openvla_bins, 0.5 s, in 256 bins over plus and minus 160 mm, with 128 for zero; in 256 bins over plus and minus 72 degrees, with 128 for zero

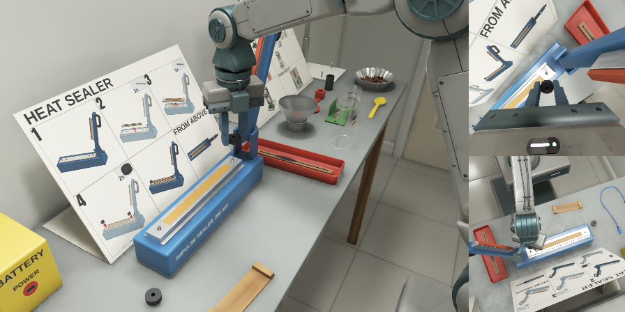R -2 -38 783, 0 83 55, 94 -18 27, 26. Camera 544, 0 -83 -55

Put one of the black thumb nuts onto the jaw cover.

126 129 132 128 130 130 37
